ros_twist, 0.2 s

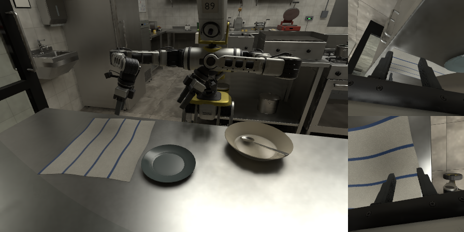R 454 -372 66, 6 -34 -94, -99 -14 -1, 43. L 406 -99 101, 21 -52 -83, 93 38 0, 52. Camera 1146 39 453, -85 -20 -48, -22 98 -1

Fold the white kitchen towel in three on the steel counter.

right_twist: {linear: {x: 0.003, y: -0.205, z: 0.014}, angular: {x: -0.20, y: -0.06, z: 0.08}}
right_gripper: {position: 0.049}
left_twist: {linear: {x: 0.030, y: -0.187, z: -0.070}, angular: {x: -0.17, y: -0.09, z: -0.31}}
left_gripper: {position: 0.052}
